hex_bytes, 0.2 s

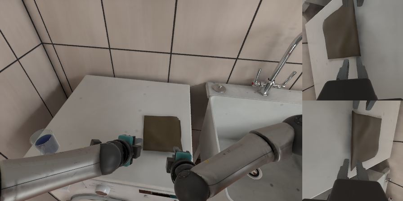R 91 521 287, 2 69 72, 12 -72 69, 17. L -36 520 320, 27 74 62, -11 66 -74, 17. Camera 553, 1 69 73, 100 -1 0

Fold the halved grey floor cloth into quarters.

80578177A86A8787F7C987AF8227D9800800800CA2
